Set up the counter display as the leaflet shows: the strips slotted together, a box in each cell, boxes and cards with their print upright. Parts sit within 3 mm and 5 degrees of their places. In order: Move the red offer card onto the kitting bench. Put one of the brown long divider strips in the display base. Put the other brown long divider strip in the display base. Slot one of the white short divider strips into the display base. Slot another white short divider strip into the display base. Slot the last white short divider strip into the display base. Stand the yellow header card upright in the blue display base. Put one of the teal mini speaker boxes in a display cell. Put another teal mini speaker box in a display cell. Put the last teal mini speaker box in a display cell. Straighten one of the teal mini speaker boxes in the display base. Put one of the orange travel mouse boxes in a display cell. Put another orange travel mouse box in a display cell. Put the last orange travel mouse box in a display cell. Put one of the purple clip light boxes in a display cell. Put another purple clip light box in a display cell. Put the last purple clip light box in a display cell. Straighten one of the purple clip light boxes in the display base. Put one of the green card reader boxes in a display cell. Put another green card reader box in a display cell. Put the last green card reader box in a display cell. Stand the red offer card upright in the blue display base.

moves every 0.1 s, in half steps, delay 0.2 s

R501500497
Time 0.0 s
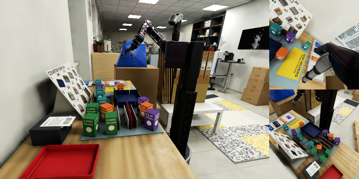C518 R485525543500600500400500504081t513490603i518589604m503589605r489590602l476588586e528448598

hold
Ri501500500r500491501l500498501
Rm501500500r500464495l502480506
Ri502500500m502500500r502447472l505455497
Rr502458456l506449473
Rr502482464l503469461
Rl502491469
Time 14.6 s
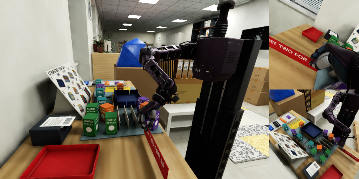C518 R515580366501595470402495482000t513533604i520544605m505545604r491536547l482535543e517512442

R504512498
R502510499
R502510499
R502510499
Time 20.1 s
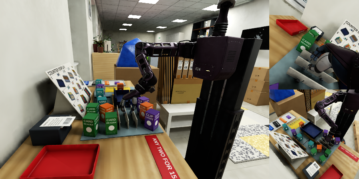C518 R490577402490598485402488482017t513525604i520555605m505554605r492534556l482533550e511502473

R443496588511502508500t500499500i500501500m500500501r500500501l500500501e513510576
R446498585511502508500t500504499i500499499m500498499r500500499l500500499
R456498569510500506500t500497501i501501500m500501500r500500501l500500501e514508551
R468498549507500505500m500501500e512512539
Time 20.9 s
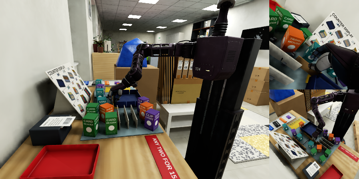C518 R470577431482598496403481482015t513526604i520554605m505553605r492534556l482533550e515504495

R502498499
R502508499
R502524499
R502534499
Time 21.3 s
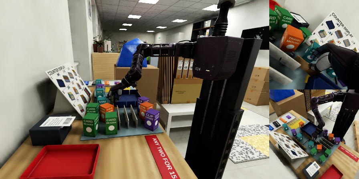C518 R470578431482598496403481482015t513526604i520554605m505553605r492534556l482533550e515505495

R504534498
R504522498
R504510498
hold
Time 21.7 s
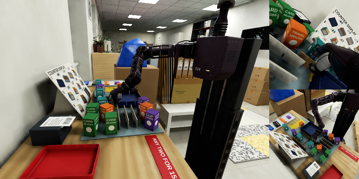C518 R470584431482598496403481482015t513525604i520554605m505553605r492534556l482533550e515509493

hold
Rt500504500i500497500m500495500
hold
Rt500504500i500496500m500495500
Rt500504500i500496500m500495500
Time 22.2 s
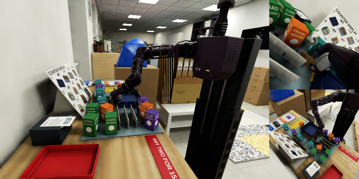C518 R470585431482598496403481482012t513527604i520552605m505551605r492534556l482533550e515509493

Rt500504500i500496500m500495500
Rt500504500i500496500m500495500
Ri500496500m500498500
Rt500499500i500496500m500500499
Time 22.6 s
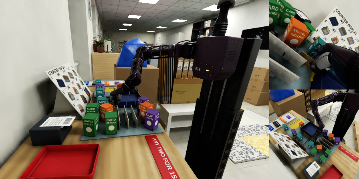C518 R470585431482598496403481482002t513531605i520547605m506545606r492534556l482533550e515509493

Rt500502499i499498500m500497499
Rt500507498i499499499m499495498r500500499l501500499
Rt501513496i499498499m499494498r500500497l501500498
Rt501513495i499497498m499494497
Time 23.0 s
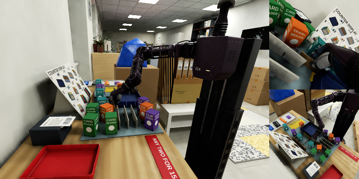C518 R470585431482598496403481482001t513531605i520544605m506544606r492534556l482533550e515509493

Rt501512496i499496498l501500498
R502488499t501511496i499495498m500493497r500500498l501500498
R502470499r500500498
R502444499r500500498l500500498e501468511
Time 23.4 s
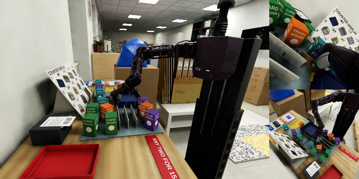C518 R470585431482598496403481482000t513533604i520545605m505544606r492534553l483533548e515509493

R502422499e503450519
R505408502r500500498l500500498
R507402505
R519420524503500496500t500511496r500500498l500501498
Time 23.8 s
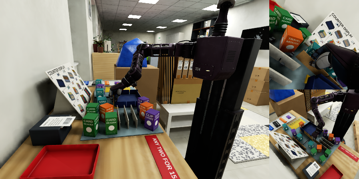C518 R470572431481598496404481482000t513533604i520545605m506544606r492534551l483533546e516500497

R540462554503500492500
R554494574502498490500e542492577
R559508584501498488500m498493496r500501499l500501499e552506584
R556516577501498488500e556520582
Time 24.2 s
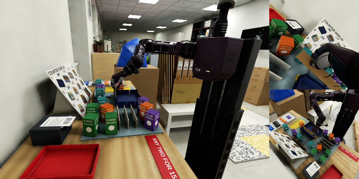C518 R476559439485599497403485481000t513533604i520545605m506544606r492533549l482534544e522495509

R547526564502500490500e550528565
R532532542502500495500
R516534519m500494497r499501499l500501500
R504526505501500497500
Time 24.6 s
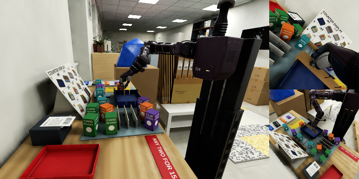C518 R486563455492600497402491481000t513533604i520545605m505544606r492534548l482535543e532500523

hold
R502502499
R502500499
hold
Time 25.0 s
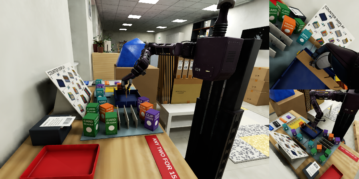C518 R487568456493600498402493480000t513533604i520545605m505544606r491535547l482535543e532501523

R501502497503498501500
R501508497504494505500
R503512496508490507500
R503510496508490507500
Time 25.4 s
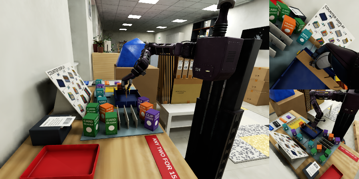C518 R487569456492600499403492478000t513533604i520545605m505544606r491535547l482535543e531501522

R502508499505494506500
hold
hold
hold
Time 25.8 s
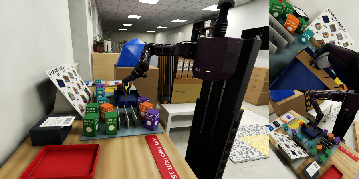C518 R487570456488599503404489473000t513533604i520545605m505544606r491535547l482535543e531502522

R501498497
hold
R500498496
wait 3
R504502498
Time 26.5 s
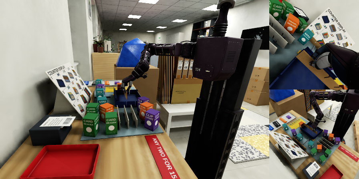C518 R487570456488599502404489473000t513533604i520545605m505544606r491535547l482535543e531502522

R504506498
R501510497
R501512497
R502512499502498499500
R502510499
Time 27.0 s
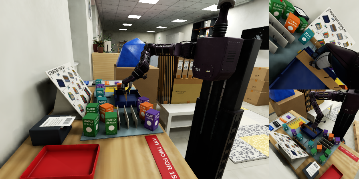C518 R487572456488599502404489473000t513533604i520545605m505544606r491535547l482535543e530502521

R502510499500500500500
R502510499
R502510499
hold
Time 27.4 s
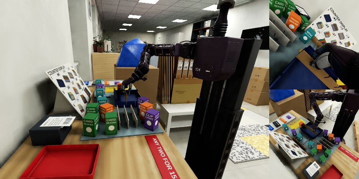C518 R487575456488599503404489473000t513533604i520545605m505544606r491535547l482535543e530503520

hold
hold
R501514497
R501528497
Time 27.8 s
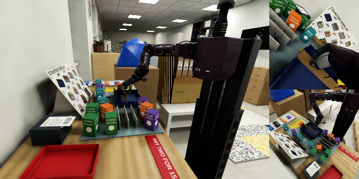C518 R487576456488599503404489473000t513533604i520545605m505544606r491535547l482535543e530503520

R502532499
R502524499t499510496r500501500
R502518499
R502514499
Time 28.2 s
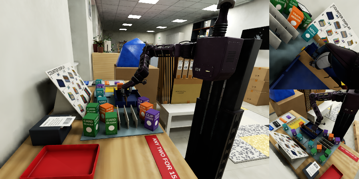C518 R487581456488599503404489473000t513533604i520545605m505544606r491535547l482535543e528506519

R502508499
hold
hold
hold
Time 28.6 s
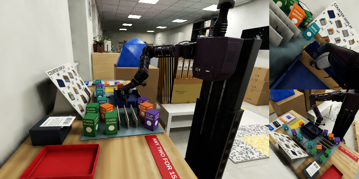C518 R487583456488599503404489473000t512533604i520545605m505544606r491536547l482535543e528507518

Rt500505498i499498499m500497498
Rt500499500i500499500m500499500
Rt500498500i500502500m500502500
Rt500496500i500504500m500504500
Rt500491500i500510500m500513499r500500501l500500501
Rt500492500m500511499r500499504l500498504
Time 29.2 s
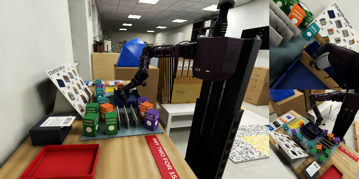C518 R487583456488599503404489473002t513531604i520546605m505545606r491536547l482535543e528507518

Rt500495500m500507500r500499503l500499503
Rt500499500r500499505l501498504
Rr500500503l501499503
Rr500500503
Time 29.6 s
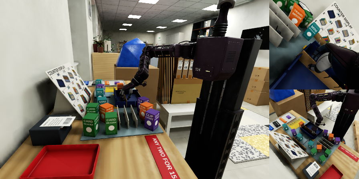C518 R487583456488599503404489473020t512523604i520555605m506556605r491535551l481534546e528507518

hold
Rl500500501
R501488497m500499500r500500501l500500501
R499468498
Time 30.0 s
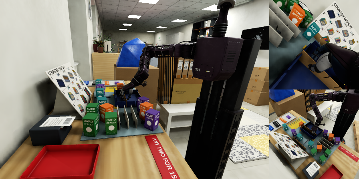C518 R487583456488599503404489473020t513523604i520555605m506556605r492535554l482533549e528507518

R481450498r500499501
R454442498499502498500
R426454494499504498500t500501500i500499500
R405478493497504499500e472482467
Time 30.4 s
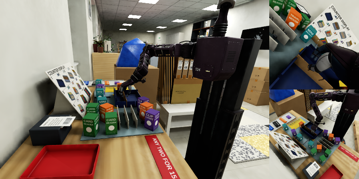C518 R482575456488599502404489473020t513523604i520555605m506555605r492534555l482533550e529503519

R394500494496504497500t500503499m500498499
R390510494496504497500t501507498i499497499m500496498r500500498l500500499
R393514495498506496500t500502500i500499500m500499500r500500501l501500500
R395514496499506498500t500504500i500498500m500498500r500500499l500500499
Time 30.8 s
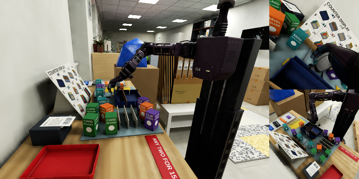C518 R461573455491600501403492476014t513527603i520554605m506553604r492534555l482533550e522501510

R397512495497504499500t500498501i500501501m500501501r500500501l500500501
R402510495497504499500t500504499i500498499m500497499r500500499l500500499
R419508498t500497500i500501500m500501500r500500501l500500501
R441506498499502503500t500497501
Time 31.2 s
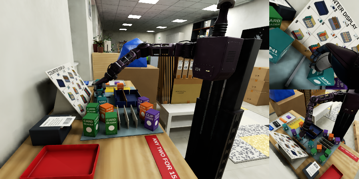C518 R439576453494600499402494480012t513528604i520553605m506552605r492534555l482533549e515504493

R466504499499502503500i500501501m500502501
hold
hold
hold
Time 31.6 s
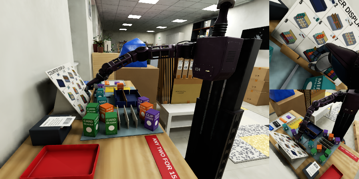C518 R430577453493600498402493481015t513525605i520553606m506554605r492534556l482533550e513510484

hold
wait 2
R504500500
hold
hold
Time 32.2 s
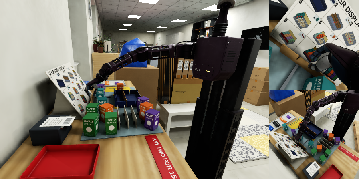C518 R430577453493600498402493481015t513525605i520553606m506554605r492534556l482533550e513510484

R504498500
hold
R504500500
R504514498
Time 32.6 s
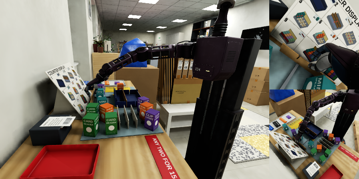C518 R430577453493600498402493481015t513525605i520553606m506554605r492534556l482533550e513510484

R504530498
R504534498
R504528500
R504516498
